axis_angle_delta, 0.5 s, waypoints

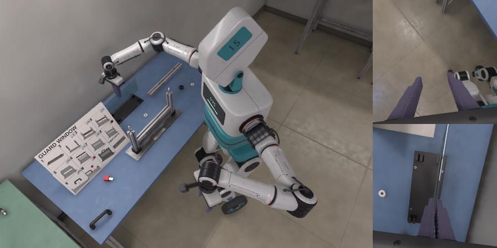R 506 -530 878, -1 2 -100, 51 -86 -2, 3. L 359 357 1103, 0 0 -100, 0 -100 0, 56. Base. Camera 556 640 2116, -23 -53 -82, -91 41 -1

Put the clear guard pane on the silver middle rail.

right position: 0.1 0.0 7.9; rotation: -0.57 -0.76 0.31 0.1; gripper: 0.0
left position: 0.0 0.0 0.0
base: 0.0 0.0 0.0
